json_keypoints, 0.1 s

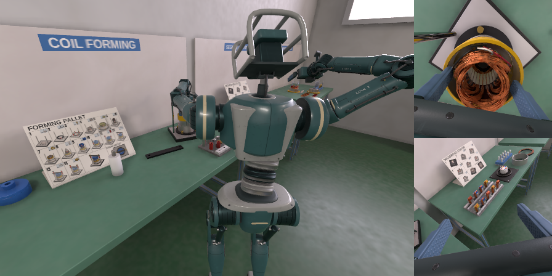R 403 -321 444, 88 0 -47, 1 -100 0, 110. L 636 340 162, 0 -2 -100, -77 64 -1, 96. Base. Camera -680 226 599, 90 -3 -43, -2 -100 2
{"right": {"points": [296.7, -321.6, 500.1, 402.5, -256.1, 444.1, 403.2, -386.1, 444.3]}, "left": {"points": [636.2, 341.8, 282.4, 591.8, 376.9, 161.7, 681.1, 302.5, 163.1]}, "base": [0.0, 0.0, 0.000]}

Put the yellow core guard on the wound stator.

{"right": {"points": [296.4, -321.2, 500.3, 402.3, -255.7, 444.3, 403.0, -385.7, 444.6]}, "left": {"points": [635.9, 343.4, 283.4, 586.1, 383.9, 163.0, 686.2, 300.9, 163.9]}, "base": [0.1, -0.1, 0.000]}
